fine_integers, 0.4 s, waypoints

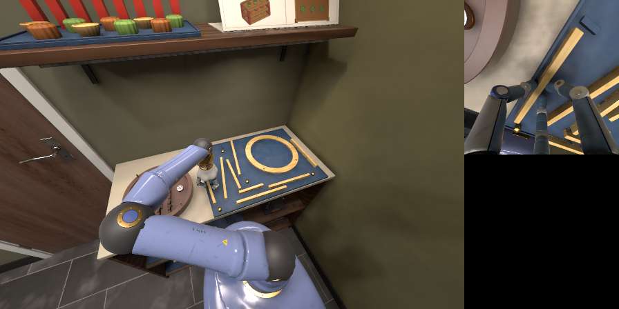R 439 89 879, 0 0 -100, 3 -100 0, 16, tips 0 -18 146, 13 8 146, -13 8 146. Base. Camera 15 124 1531, 65 -23 -73, -33 -94 0
43878,8912,87901,31408,475,-9,1609,0,-1766,14627,1287,801,14576,-1311,791,14570,0,0,0

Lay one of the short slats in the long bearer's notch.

43971,9124,90766,31395,882,-7,3,0,-1521,14547,1048,621,14499,-1085,615,14495,-5,15,0
